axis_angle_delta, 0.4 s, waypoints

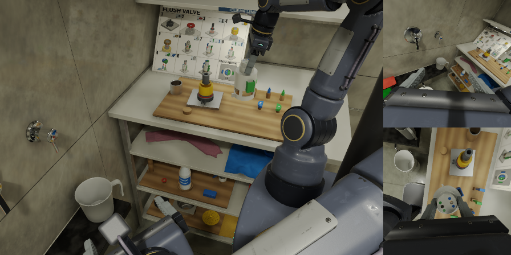R 281 -443 213, 22 7 -97, 28 -96 0, 49. L 309 285 295, 68 -59 -44, -59 -79 17, 110. Base. Camera 116 498 707, 29 -72 -63, -93 -36 -1

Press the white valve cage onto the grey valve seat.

right position: 7.9 -2.0 3.1; rotation: 0.02 -0.01 1.00 29.6; gripper: 4.0
left position: 0.0 0.0 0.0
base: 0.0 0.0 0.1
